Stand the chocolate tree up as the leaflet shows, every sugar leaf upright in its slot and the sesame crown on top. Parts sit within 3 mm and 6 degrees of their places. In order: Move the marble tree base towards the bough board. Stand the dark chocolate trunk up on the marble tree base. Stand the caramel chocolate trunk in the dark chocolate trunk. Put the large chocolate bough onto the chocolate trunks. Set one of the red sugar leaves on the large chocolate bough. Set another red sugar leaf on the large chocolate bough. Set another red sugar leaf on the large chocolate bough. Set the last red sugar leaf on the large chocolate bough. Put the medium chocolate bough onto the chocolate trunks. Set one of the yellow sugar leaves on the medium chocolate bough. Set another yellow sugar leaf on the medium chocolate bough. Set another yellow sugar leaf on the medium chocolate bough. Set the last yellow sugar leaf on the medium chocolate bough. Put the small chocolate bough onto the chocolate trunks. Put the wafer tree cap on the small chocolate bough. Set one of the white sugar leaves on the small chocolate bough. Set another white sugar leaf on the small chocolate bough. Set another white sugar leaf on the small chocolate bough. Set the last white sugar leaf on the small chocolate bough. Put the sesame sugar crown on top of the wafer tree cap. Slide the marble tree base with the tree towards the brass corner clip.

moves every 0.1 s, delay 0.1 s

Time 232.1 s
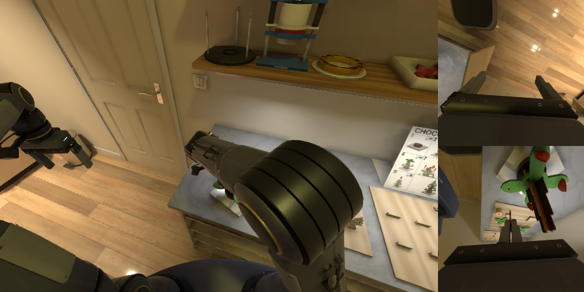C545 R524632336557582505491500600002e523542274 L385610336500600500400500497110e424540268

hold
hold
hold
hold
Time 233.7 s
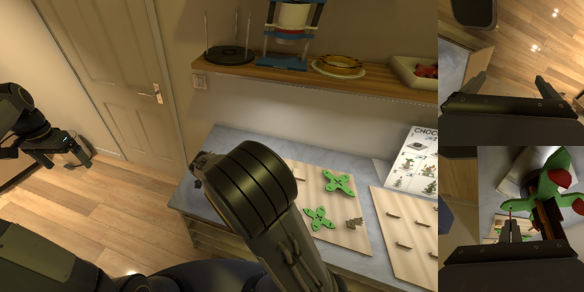C545 R524652336556582505491500600002e512549281 L385610337500600500400500497110e422540269

hold
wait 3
R500499499
hold
hold
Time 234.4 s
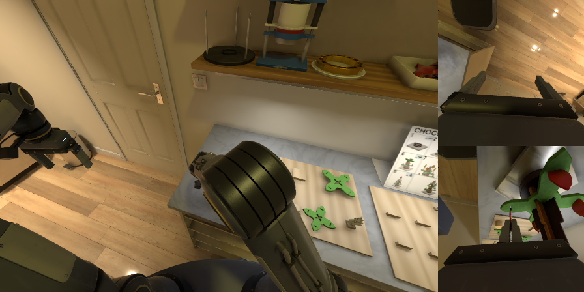C545 R523652336556582505491500600002e512549281 L385610337500600500400500497110e422540269

hold
R501500500
R501501500
R500502500
R500503500500499500500
hold
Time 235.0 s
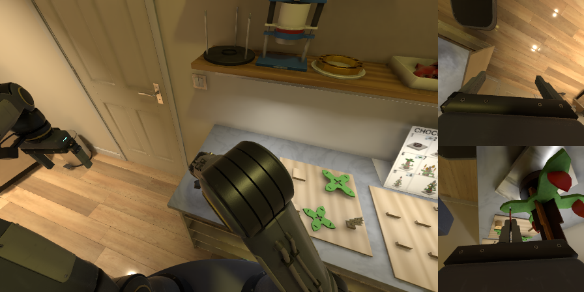C545 R523653336556582505491500600002e511549282 L385610337500600500400500497110e422540269

R501501500
hold
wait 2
R501500499
R502502498
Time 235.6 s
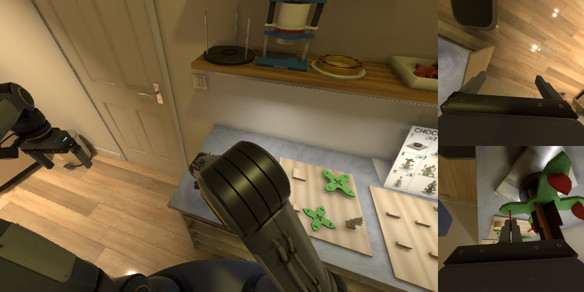C545 R523654337556582505490500600002e511550282 L385610337500600500400500497110e422540269

hold
R502501498
hold
hold
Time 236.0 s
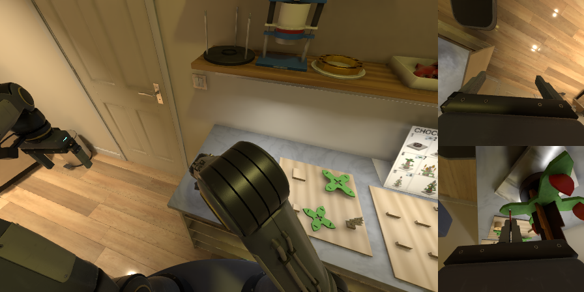C545 R524654336556582505490500600002e510550282 L385610337500600500400500497110e422540269

R501499499
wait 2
R501500499
R501501498
R501502498
hold
R501501499
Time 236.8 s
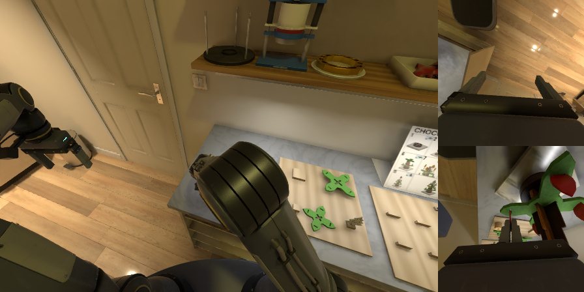C545 R524655336556582505490500600002e510550282 L385610337500600500400500497110e422540269

R501502499
R501502499
R501502499
R501502499
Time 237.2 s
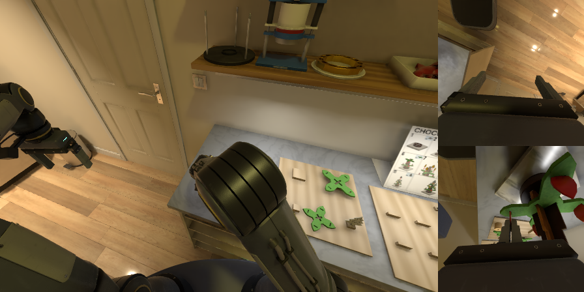C545 R524656336556582505490500600002e510550283 L385610337500600500400500497110e422540269

R500502499
hold
R501500499
hold
